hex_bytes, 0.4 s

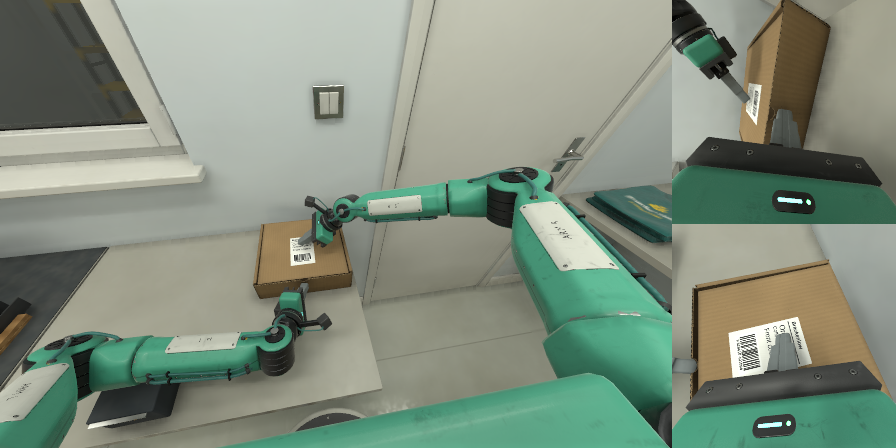R -110 548 500, -70 71 4, -5 -11 99, 0. L -92 581 347, 13 39 91, 6 91 -40, 0. Base. Camera 648, 0 68 73, 100 0 0

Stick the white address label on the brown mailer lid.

80078E7F1800800800F92800800800800800800F7F800800800
